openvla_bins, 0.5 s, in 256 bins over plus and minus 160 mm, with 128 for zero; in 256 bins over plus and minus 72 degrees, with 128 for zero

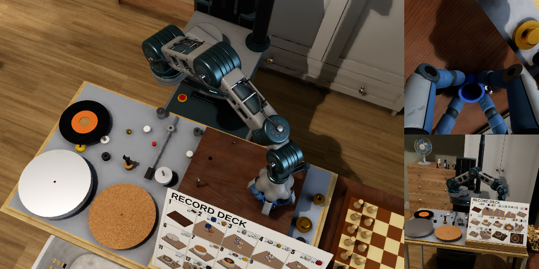R 205 197 1269, -1 54 84, -34 79 -51, 36, tips 0 -27 156, 26 0 156, 0 28 156, -28 0 157. Base. Camera 2053, 1 -45 -89

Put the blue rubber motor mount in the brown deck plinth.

128 128 128 128 128 128 70 128 124 129 134 128 129 128 133 129 123 128 129 128 128 128
